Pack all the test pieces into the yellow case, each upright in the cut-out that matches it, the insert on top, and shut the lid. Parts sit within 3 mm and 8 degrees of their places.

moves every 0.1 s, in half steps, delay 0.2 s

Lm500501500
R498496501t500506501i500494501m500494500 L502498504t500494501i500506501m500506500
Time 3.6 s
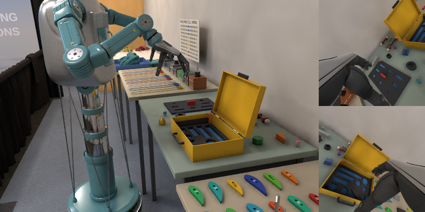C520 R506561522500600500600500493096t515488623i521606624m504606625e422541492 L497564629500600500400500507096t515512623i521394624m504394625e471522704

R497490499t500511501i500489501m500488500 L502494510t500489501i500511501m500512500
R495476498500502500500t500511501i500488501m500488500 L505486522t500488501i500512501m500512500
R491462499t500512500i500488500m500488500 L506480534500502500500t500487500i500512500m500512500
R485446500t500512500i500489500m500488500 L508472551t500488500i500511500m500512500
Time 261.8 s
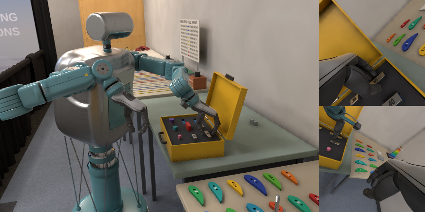C520 R473595457500600500591500459016t515531625i522562626m504562625e383560441 L540619499501600496400501491028t516475624i521432626m504432625e512569572

L482480561e540488555
L478476567
L475470565503502501500e533476558
L475476554e525466544
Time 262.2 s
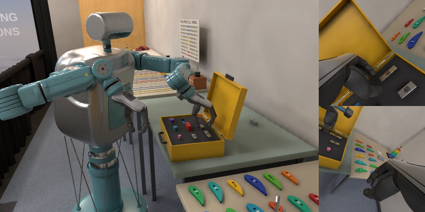C520 R473594457500600500591500459016t515531625i522562626m504562625e383560441 L537613510501600496400501492032t515477624i521430626m504430625e519567581

L476484542502500499500e515464531
L484492528e508472520
L491494515501498502500e505480511
L498498505e502490504
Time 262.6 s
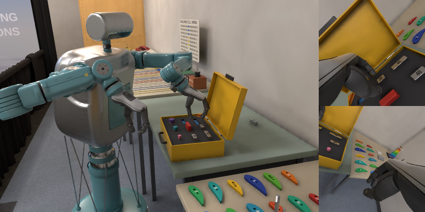C520 R473594457500600500591500459016t515531625i522562626m504562625e383560441 L532609520502600496400502493032t515477624i521430626m504430625e524561591

hold
hold
L498500501
hold
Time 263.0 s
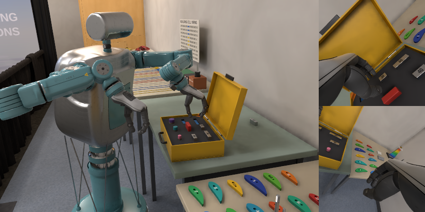C520 R473594457500600500591500459016t515531625i522562626m504562625e383560441 L531608522501600496400501492032t515477624i521430626m504430625e525558592

L500500500 B500500496
B501500485
B501500469
B502501455
B502501444
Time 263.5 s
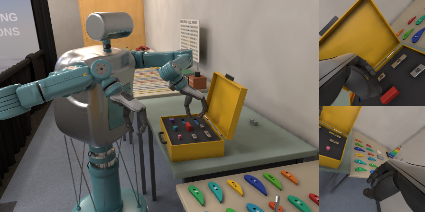C520 R470594456500600500590500457016t515531625i522562626m504562625e381560441 L530608519501600496400501494032t515477624i521430626m504430625e525558590

B502501436
B502501433
B503501435
B503501440
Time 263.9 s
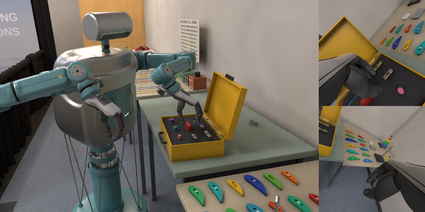C520 R450594447500600500582500443016t515531625i522562626m504562625e359560448 L520608500500600496401501510032t515477624i521430626m504430625e526558570

B502501450
B501501462
B500500477
hold
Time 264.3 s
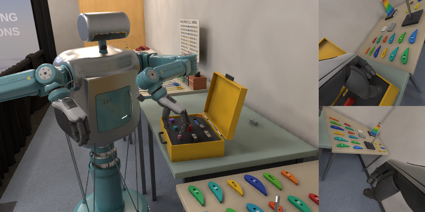C520 R427595442500600500570500429016t515531625i522562626m504562625e337560459 L505608481500600497404501529032t515477624i521430626m504430625e524558548

hold
hold
hold
hold
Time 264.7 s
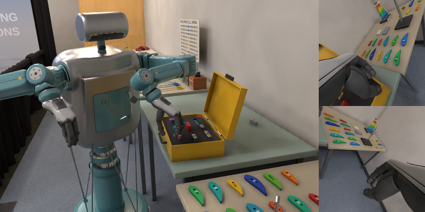C520 R421595441500600500567500426016t515531625i522562626m504562625e332560462 L500608477500600497405501533032t515477624i521430626m504430625e523558544

L504500505
L512500513500498500500e511486511
L521498526500496500500e519476520
L527494539498494501500e528476532
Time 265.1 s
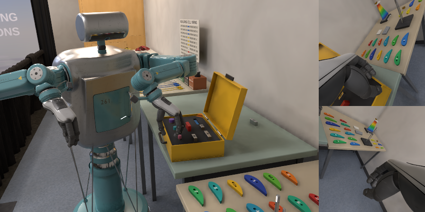C520 R421595441500600500567500426016t515531625i522562626m504562625e333560462 L501608478500600496405501532032t515477624i521430626m504430625e523558544

L525484555498492501500e532464541
L521472571501492502500e531444550
L515458585503490501500e525424557
L509448591503490501500e515404563
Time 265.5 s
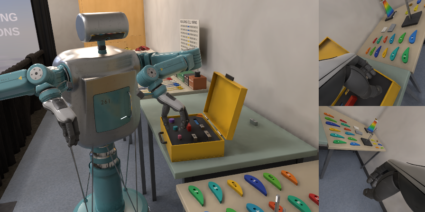C520 R421595442500600500567500426016t515531625i522562626m504562625e333560462 L506606487500600495404501528032t515477624i521430626m504430625e529553550

L504442594503490501500e511410569
L503438596503490501500e506422571
L507442596503490501500e507434581
L511442595503490501500e504438589
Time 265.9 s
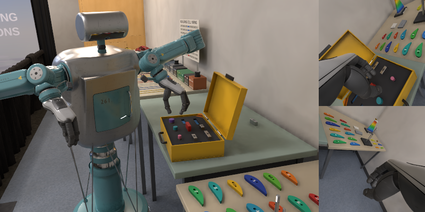C520 R421594441500600500567500426016t515531625i522562626m504562625e332560462 L508596504499600495402500522032t515477624i521430626m504430625e533535564

L518446596504492500500e504448600
L527452597504492500500e512472608
L540460596503492503500e517500614
L551466593503492501500e518516622
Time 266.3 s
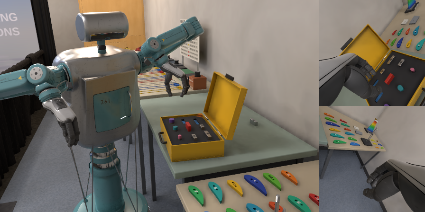C520 R421594441500600500567500426016t515531625i522562626m504562625e333560462 L511584524499600496401500515032t515477624i521430626m504430625e534522583

L560472592503492501500
L567478589502492499500
L573482582502492499500
L579486578502492499500
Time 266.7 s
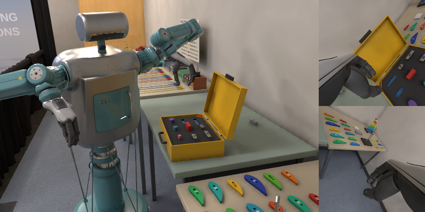C520 R421594442500600500567500426016t515531625i522562626m504562625e333560462 L522577547498600497400498509032t515477624i521430626m504430625e538526608

L584492573502492499500
L589496569502492499500
L594498561502490499500
L600498554502490499500
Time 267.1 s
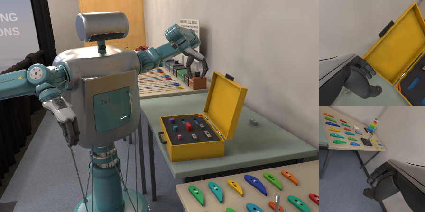C520 R421594442500600500567500426016t515531625i522562626m504562625e333560462 L539574563498600497400498504032t515477624i521430626m504430625e538541631

L603500546503490497500
L606504536503490497500
L609508524501488497500
L612510515501488497500
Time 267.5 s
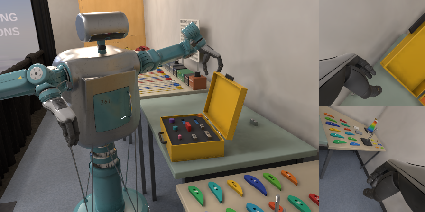C520 R421594442500600500567500426016t515531625i522562626m504562625e333560462 L560574574498600498400498496032t515477624i521430626m504430625e535553641

L612512504503488497500
L611516491502488495500
L607524476500488496500e521470452
L600534463501488497500
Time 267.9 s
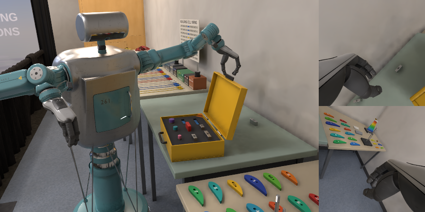C520 R421594442500600500567500426016t515531625i522562626m504562625e333560462 L583576577498600499401498488032t515477624i521430626m504430625e536554640

L582546453500490496500
L565564447500494496500
L545582451501496497500
L528596458
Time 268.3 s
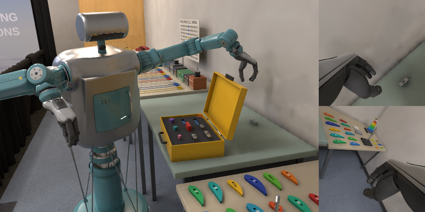C520 R421595441500600500567500426016t515531625i522562626m504562625e333560462 L602585569499600500402499480032t515477624i521430626m504430625e541548629

L518606469499498498500e513520469
L511608478e511524474
L505600485e509524479
L503590490e508526482
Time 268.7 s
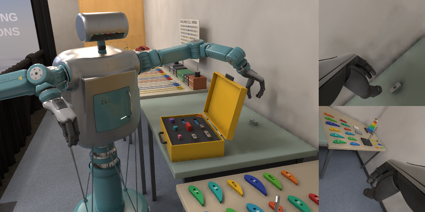C520 R421595441500600500567500426016t515531625i522562626m504562625e333560462 L608603562499600500402499478032t515477624i521430626m504430625e544551619

L501572493499500498500e505518485
L500556496
L500536500
L500524500
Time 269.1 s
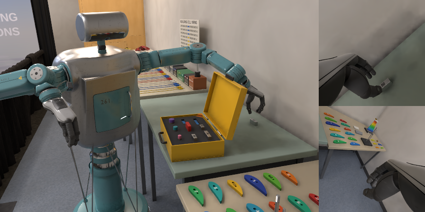C520 R421595441500600500567500426016t515531625i522562626m504562625e333560462 L609623560500600500402500478032t515477624i521430626m504430625e546556615

L500512500
hold
hold
L500500500
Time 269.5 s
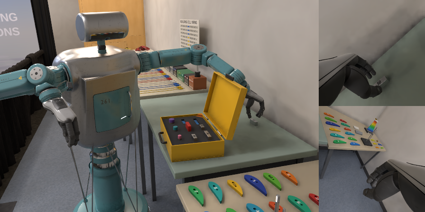C520 R421595441500600500567500426016t515531625i522562626m504562625e333560462 L609628560500600500402500478032t515477624i521430626m504430625e546558614

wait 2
L500510500t500497500i500503500m500502500
L499520498t500495500i500506500m500504500
L501528497t500495500
L502528499t500496500i500506500m500504500
L501522502t500496500i500506500m500504500
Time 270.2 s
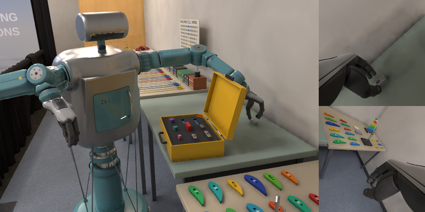C520 R421594442500600500567500426016t515531625i522562626m504562625e333560462 L609629560500600500402500478030t515476624i521431626m504431625e546558614

L500514500t500496500i500506500m500504500
Lt500496500i500506499m500504500
Lt500496500m500504500
Lt500498500i500501500m500504500
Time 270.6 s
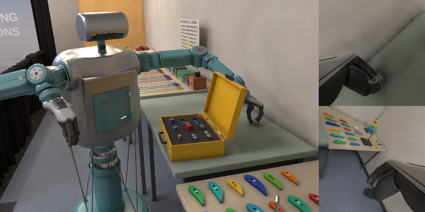C520 R421594442500600500567500426016t515531625i522562626m504562625e333560462 L609634560500600500402500478016t515470624i521440626m504437625e547560612

Lt500501500m500504500
Lm500504500
Lt500495499i500504499m500500499
Lt501487497i500507498m500501499
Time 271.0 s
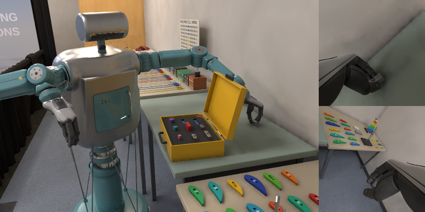C520 R421594442500600500567500426016t515531625i522562626m504562625e333560462 L609635560500600500402500478012t515468625i521441626m504441625e547560612

Lt502482494i499510496m500502498
Li499510496m500504498
Lt502484495i499511496m500505498
hold
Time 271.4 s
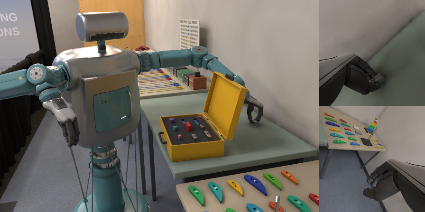C520 R421595441500600500567500426016t515531625i522562626m504562625e333560462 L609635560500600500402500478010t515466624i521443626m504441625e547560612

L501500502
hold
hold
hold
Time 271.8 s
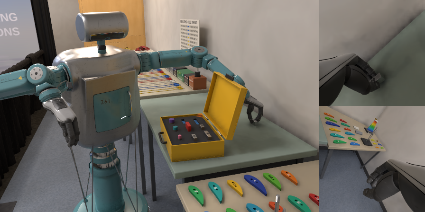C520 R421595441500600500567500426016t515531625i522562626m504562625e333560462 L609635560500600500402500478009t515466624i521442626m504441625e547560612

L501490502
L501480502
L500468500
L498458501
L498440501
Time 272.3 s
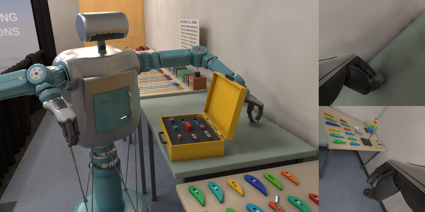C520 R421595441500600500567500426016t515531625i522562626m504562625e333560462 L609633560500600500402500478009t515466624i521442626m504441625e547560613

L497426503e495472515
L497410508
L494400511
L491396519
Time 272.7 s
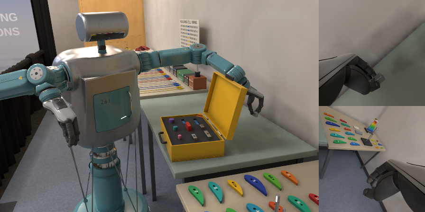C520 R421595442500600500567500426016t515531625i522562626m504562625e333560462 L609621561500600500402500478009t515466624i521442626m504441625e546556616

L485398526
L478404535502500499500
L469412545
L453430554
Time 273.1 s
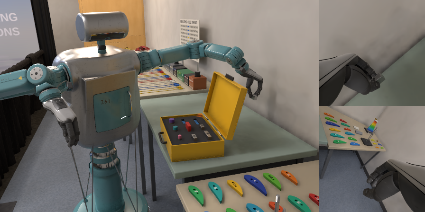C520 R421595441500600500567500426016t515531625i522562626m504562625e333560462 L606600564500600500402500478009t515466624i521442626m504441625e544551622

L435448557502500499500
L418464549
L407474536503500501500
L398484520503500501500
